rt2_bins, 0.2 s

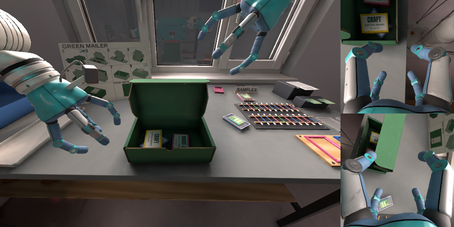R 471 -117 1004, 16 60 -79, 91 -39 -11, 98, tips 0 -56 123, 56 0 123, 0 55 123, -56 0 123. L 349 160 855, -1 -43 -90, -70 -64 32, 69, tips 0 41 123, 43 0 123, 0 -41 123, -41 0 123. Base. Head 0 35. Camera 165 0 1042, 82 0 -57, 0 -100 0

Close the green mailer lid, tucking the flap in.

0 133 150 130 83 122 148 57 128 128 128 128 128 128 128 128 128 128 128 128 150 133 113 98 127 130 148 128 122 127 119 128 126 128 138 126 140 128 126 128 128 128 128 128
